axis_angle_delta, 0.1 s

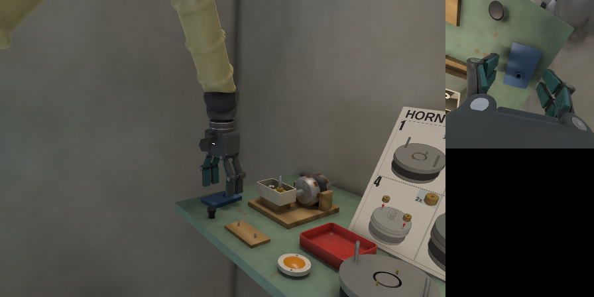R 718 10 44, 0 0 -100, -4 100 0, 84. Camera 204 -655 367, 59 76 -26, 79 -61 0

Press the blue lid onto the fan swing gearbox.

position: 0.0 0.0 0.1; rotation: 0.44 -0.43 -0.79 0.2
